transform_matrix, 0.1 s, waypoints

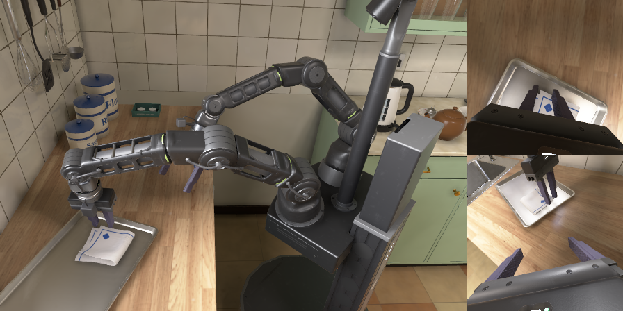R 374 407 101, 1 62 -79, 100 -3 -1, 110. L 439 633 31, 14 -18 -97, -78 -63 0, 34. Camera -315 967 824, 52 -63 -58, -75 -66 5
right matrix: 0.029 0.999 0.015 0.374 0.787 -0.032 0.616 0.407 0.617 -0.006 -0.787 0.101; gripper: 0.110
left matrix: 0.611 -0.779 0.142 0.439 -0.758 -0.627 -0.180 0.633 0.229 0.003 -0.973 0.031; gripper: 0.034

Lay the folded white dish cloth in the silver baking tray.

left matrix: 0.474 -0.874 0.111 0.434 -0.848 -0.487 -0.210 0.626 0.237 0.006 -0.971 0.027
